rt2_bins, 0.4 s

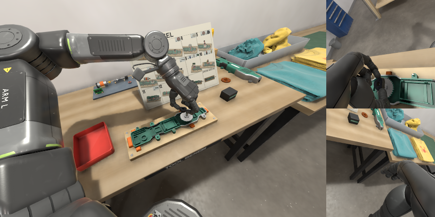R 332 -337 204, 0 0 -100, 97 26 0, 96, tips 15 -12 123, 21 106 124, 4 106 125, -13 107 122, -28 104 102. L 432 131 76, 0 1 -100, 11 99 1, 13, tips 17 -27 107, 18 -66 108, 6 -45 63, -10 -43 56, -22 -42 51. Base. Head 29 35. Camera 171 41 375, 58 39 -71, 47 -88 -10

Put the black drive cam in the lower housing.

0 128 128 128 128 128 128 0 128 128 128 128 128 128 128 128 128 128 128 128 128 128 128 136 120 117 128 128 121 255 128 128 128 128 128 128 128 128 128 128 128 128 128 128 128 128 128 128 128 128
